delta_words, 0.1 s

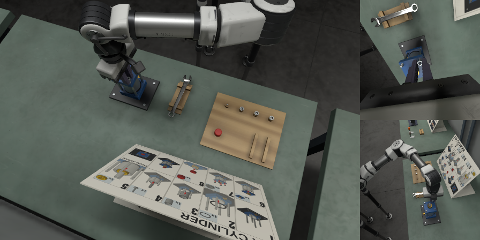R -187 593 342, 0 100 0, -41 0 -91, 12. Base. Camera 747, -5 94 33, 100 5 0

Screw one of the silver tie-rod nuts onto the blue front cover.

R down 6 close 12
